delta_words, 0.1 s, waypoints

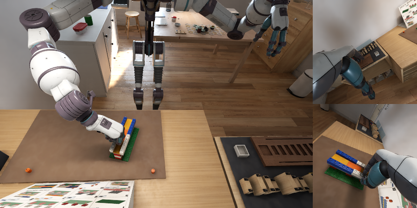R -151 637 339, -3 100 1, 97 3 -26, 4, tips 21 40 153, 24 75 155, 9 55 82. L 552 336 721, 0 100 0, -6 0 100, 119, tips 21 13 152, 30 -130 154, 6 -130 154. Base. Camera 748, 4 74 67, 100 -6 0

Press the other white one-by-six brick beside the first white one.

R up 17 tipaway 0 open 3t500499500i499503500m500500501 L left 1 tipaway 0 B500499500
